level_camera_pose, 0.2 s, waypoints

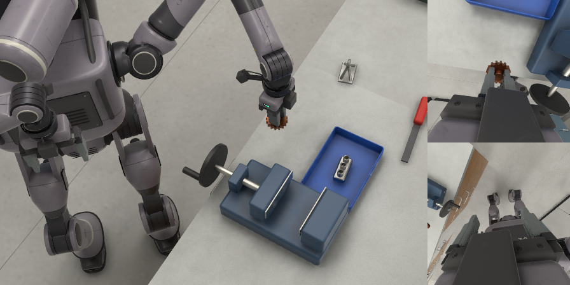R -428 1167 697, 0 100 0, -98 0 -21, 94. L 41 1388 926, 0 100 0, -54 0 -84, 20. Camera 1507, -7 85 52, 100 9 0
R393792424500600500402500479094 L510847482500600500446500416020

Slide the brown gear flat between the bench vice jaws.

L511846482500600500446500416000
